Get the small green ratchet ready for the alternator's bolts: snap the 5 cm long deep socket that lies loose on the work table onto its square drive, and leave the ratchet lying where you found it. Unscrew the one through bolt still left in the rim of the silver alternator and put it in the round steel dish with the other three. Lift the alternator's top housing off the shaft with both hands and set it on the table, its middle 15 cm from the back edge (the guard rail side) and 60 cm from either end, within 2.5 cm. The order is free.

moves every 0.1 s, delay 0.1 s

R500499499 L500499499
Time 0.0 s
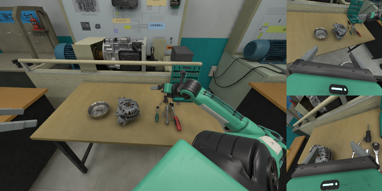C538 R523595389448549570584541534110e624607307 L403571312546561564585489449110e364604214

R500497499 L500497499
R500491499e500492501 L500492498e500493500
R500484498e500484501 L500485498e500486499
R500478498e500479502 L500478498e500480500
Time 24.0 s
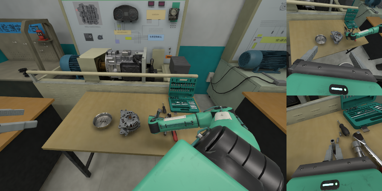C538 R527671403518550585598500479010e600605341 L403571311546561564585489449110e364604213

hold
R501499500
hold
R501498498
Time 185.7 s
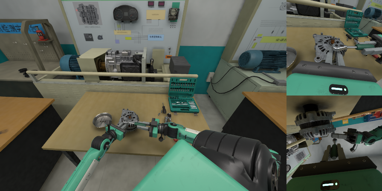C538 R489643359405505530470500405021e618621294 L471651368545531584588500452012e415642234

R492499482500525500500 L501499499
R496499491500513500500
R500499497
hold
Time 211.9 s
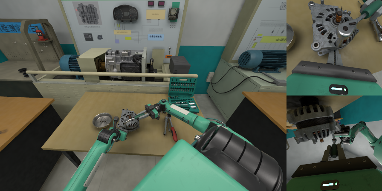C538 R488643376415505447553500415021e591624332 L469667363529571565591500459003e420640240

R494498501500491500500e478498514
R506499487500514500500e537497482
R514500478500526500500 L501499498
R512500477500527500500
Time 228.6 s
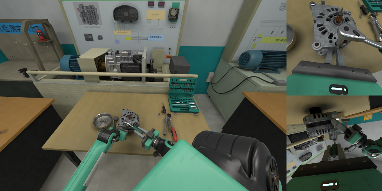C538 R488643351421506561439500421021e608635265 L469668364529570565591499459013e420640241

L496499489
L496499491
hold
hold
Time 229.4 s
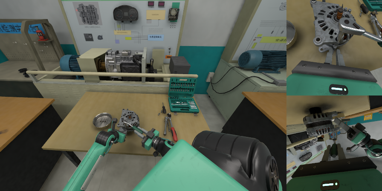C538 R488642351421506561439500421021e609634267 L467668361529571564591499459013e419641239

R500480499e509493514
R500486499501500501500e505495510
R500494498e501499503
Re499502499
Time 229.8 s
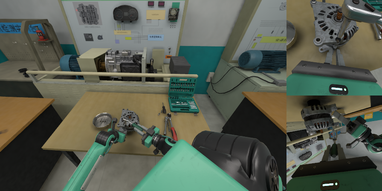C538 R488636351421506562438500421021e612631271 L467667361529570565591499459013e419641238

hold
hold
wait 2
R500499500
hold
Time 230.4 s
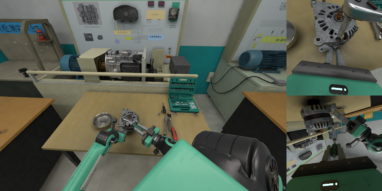C538 R488636351421505562438500421021e612631271 L467667361529571564591499459013e419641239

hold
hold
R500503498
R500508498
R500510498
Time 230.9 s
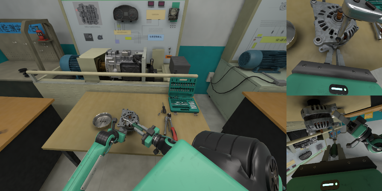C538 R488637351421505562438500421021e612632270 L467667361529571564591499459013e419641239

R499510498
R499508498
R500504498
R501503499
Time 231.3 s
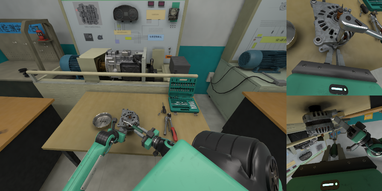C538 R488641351421505562438500421021e609634266 L467667361529571564591499459013e419641239

R500503499
R500502499
hold
hold
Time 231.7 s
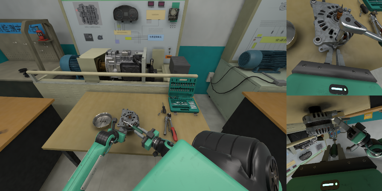C538 R488642351421504561439500421021e607635264 L467667361529570565591499459013e419641239

R503500503499495499500
R505500506499490499500
R504500505500492499500
hold
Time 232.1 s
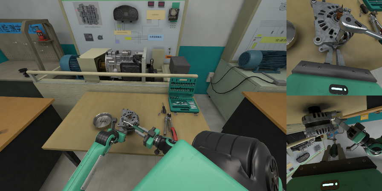C538 R489642353415504553447499415021e612631272 L467667361529571564591499459013e419641239

hold
L500499498
hold
hold
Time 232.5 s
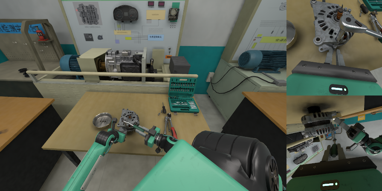C538 R489643353415504553447500415021e612631272 L467667361529570565591499459013e419641239

R502499504499495499500
R504499507499490499500
R503500505500492499500
R501500501
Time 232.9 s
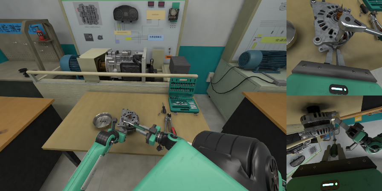C538 R490642355411505546454499411021e616627279 L468667361529570565591499459013e419641239

hold
hold
hold
hold
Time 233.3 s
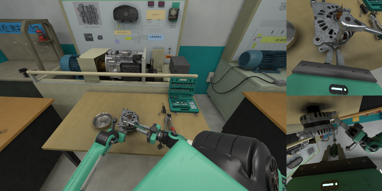C538 R490643355410505544456500410021e616627280 L467667361529571564591499459013e419641239

R502500503500494499500
R503500507500489499500
R503499506
R501499501500498499500
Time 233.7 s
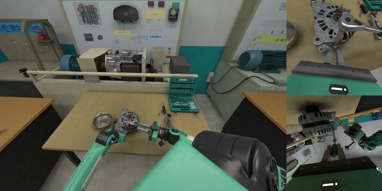C538 R491643357406504534466500406021e618624286 L467667360529571564591499459013e419641238

hold
hold
hold
hold
R501500503499494500500
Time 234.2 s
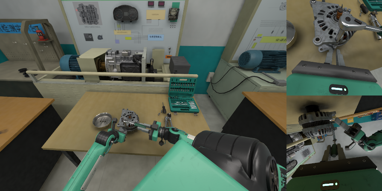C538 R491643357406505534466500406021e618623287 L467667361529571564591499459013e419641238

R502499507499489500500
R502499506500492499500
hold
hold
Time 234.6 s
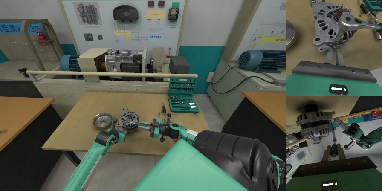C538 R491643359403504524476500403021e619620293 L467667360529571564591499459013e419641238

hold
hold
hold
R501499504500494499500
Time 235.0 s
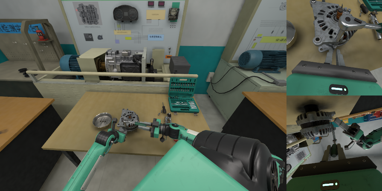C538 R491643360403505524476500403021e619620293 L467667360529571564591499459013e419641238

R502499507500489499500
R501499506500492500500
hold
R500499498
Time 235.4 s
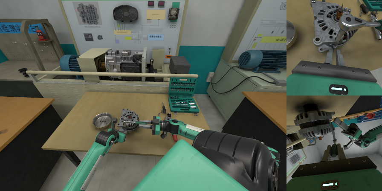C538 R492643362401504514486500401021e619618300 L467667360529571564591499459013e419641238

hold
hold
hold
R500499503500494499500
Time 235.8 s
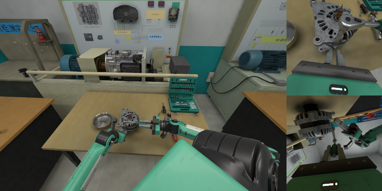C538 R492643362401504514486500401021e619618300 L467667360529571564591499459013e419641238

R501499507500489499500
R500499506500492499500
hold
hold
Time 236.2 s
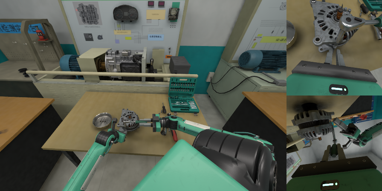C538 R492643364400505503497500400021e618616306 L467667360529571564591499459013e419641238

hold
hold
hold
R500499503500494500500
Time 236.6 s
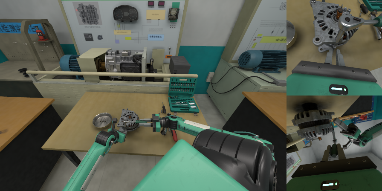C538 R492643364400505504496500400021e618616307 L467667360529571564591499459013e419641238

R500499507500489500500
R500499506500492499500
hold
hold
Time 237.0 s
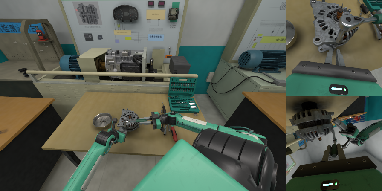C538 R492643366400505493507500400021e616614313 L467667360529571564591499459013e419641238

hold
hold
hold
R499497499500500498500
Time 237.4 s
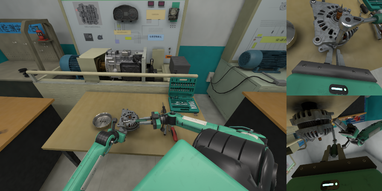C538 R492643366400505493507500400021e616614313 L467667360529571564591499459013e419641238

R498495499500500497500
R498495500501500497500
R498496501501500497500
hold
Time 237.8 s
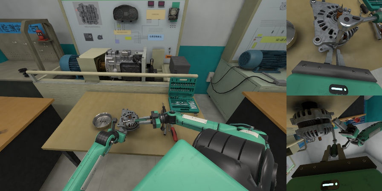C538 R491642367401509493507500400021e617610316 L467667360529571564591499459013e419641238

R499500499
R500501499
R500501499
hold
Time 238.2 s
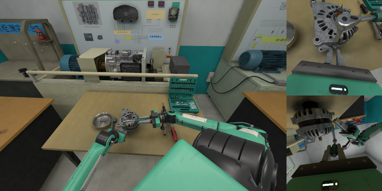C538 R491642367401509493507500400021e617610316 L467667360529570565591499459013e419641238

R500500499500500499500
hold
hold
R500498498
R501497498
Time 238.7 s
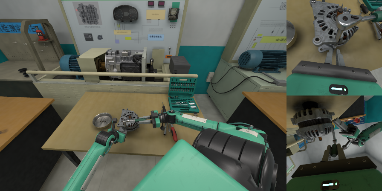C538 R491642367401509493507500400021e616611316 L467667360529571564591499459013e419641238

hold
R501499499
R500500499
R500501499
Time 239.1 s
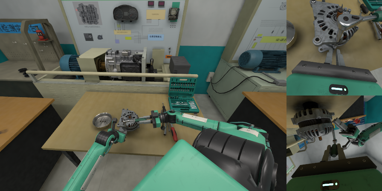C538 R491642367401509493507500400021e617610316 L467667360529571564591499459013e419641238

hold
hold
hold
R499500492500508499500
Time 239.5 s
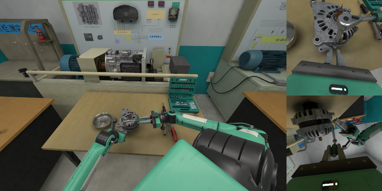C538 R491642367401509493507500400021e617611316 L467667360529571564591499459013e419641238

R500500487500514499500
R501499489500510499500
R500499495500503499500
hold
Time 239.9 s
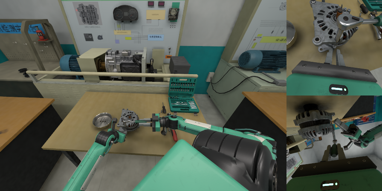C538 R491642364401510507493500400021e619612309 L467667361529570565591499459013e418641239

hold
R499499493500508499500
R499499488501515499500
R500499489501511499500
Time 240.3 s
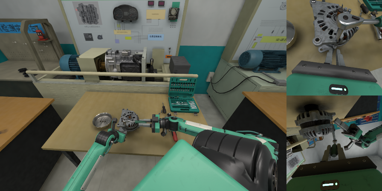C538 R491642362402510518482500402021e621614302 L467667360530571564591499459013e419641238

hold
hold
hold
R498499493500508500500
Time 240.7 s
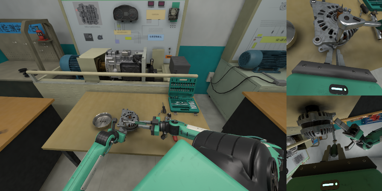C538 R491642361403510520480500402021e621614301 L467667360529571564591499459013e419641238

R496499487500515500500
R497499489500511500500
R499499495
hold
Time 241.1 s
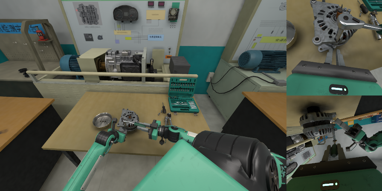C538 R491642358407510534465500406021e621618293 L467667361529570565591499459013e419641239

hold
R500497499500500499500
R499494498
R499491497
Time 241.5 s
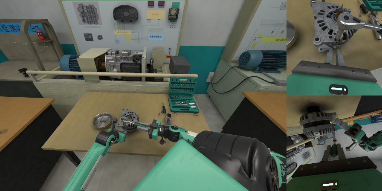C538 R491642358407511534466500406021e621618293 L467667361529571564591499459013e419641238

R499489497
R500489498
R500490498
R500493498
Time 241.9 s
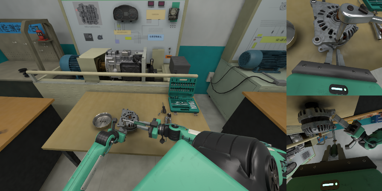C538 R490637357406511534466500406021e623614296 L467667360529571564591499459013e419641238

hold
hold
L498499501500495500487
L496499503500491500500
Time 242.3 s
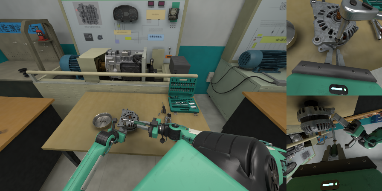C538 R490637357406511534466500406021e623614296 L467667361529571565592499460013e419641238

L498498502500493500500
hold
hold
hold
L500499500
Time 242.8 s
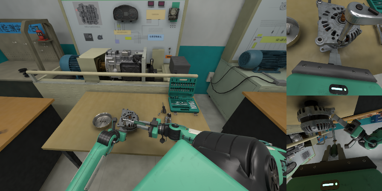C538 R490637357406511534466500406021e623614296 L467667362524571567595499468000e422642238

L501499501
L502499502
L501499502
hold
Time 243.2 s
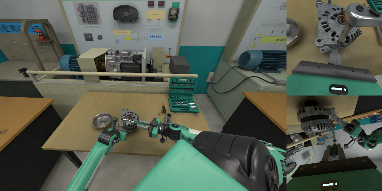C538 R490637357406511534466500406021e623614296 L467667363524571567595499468000e422641239

hold
hold
L501499500
L501499502
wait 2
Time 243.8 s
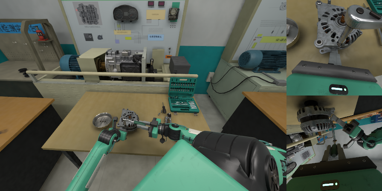C538 R490637357406511534466500406021e623614296 L467667364524571567595499468000e422641240

hold
L502499500
L504499499
L505499498
L505499498
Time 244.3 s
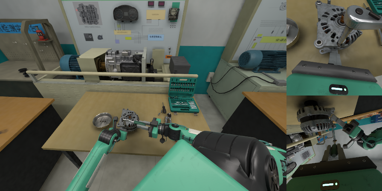C538 R490637357406511534466500406021e623614296 L468667363524571567595499468000e423641240

L505499499
L504499499
L503499499
hold
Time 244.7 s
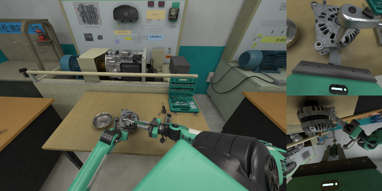C538 R490637357406511534466500406021e623614296 L469667363523571567595499468000e424641240

hold
hold
R504500498 L500499498
R507501496 L499499496
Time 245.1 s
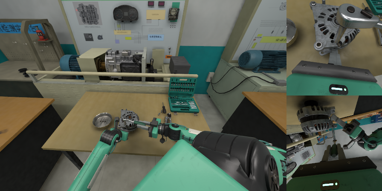C538 R490637357406511534466500406021e623614296 L469667363523571567595499468000e424641240

R505503496 L499499496
R501505497
R499505499 L499499499
R500504499
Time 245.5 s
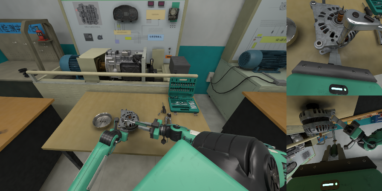C538 R492639357406511534466500406021e623615293 L469667362524571567595499468000e423642239

R500503498 L499498499
R500502498
R500501498
L500499499
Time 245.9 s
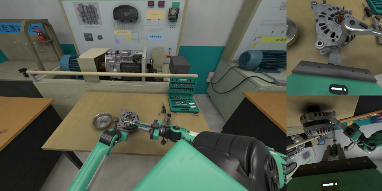C538 R492641356407511534466500406021e622616292 L469667362524571567595499468000e423642239

hold
hold
R500498499 L501499500
L501499501
L501499501
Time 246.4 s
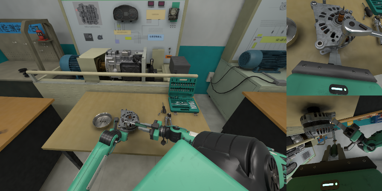C538 R492641356407511534466500406021e623616292 L469667362524571567595499468000e423642240

hold
L501499499
L502499499
L504499499
L504499498
